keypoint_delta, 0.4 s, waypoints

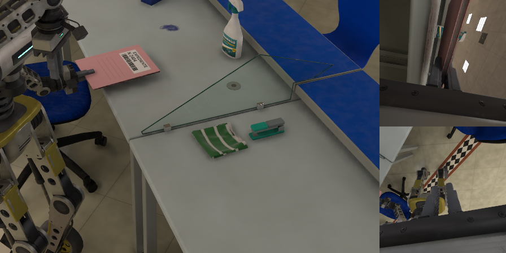R -299 787 1162, 0 100 1, -23 1 -97, 15. L -354 1308 1925, 89 -3 45, -2 -100 -2, 7. Camera 1346, 2 63 77, 100 -4 0

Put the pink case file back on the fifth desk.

R500500500 L500526500501509500500496500
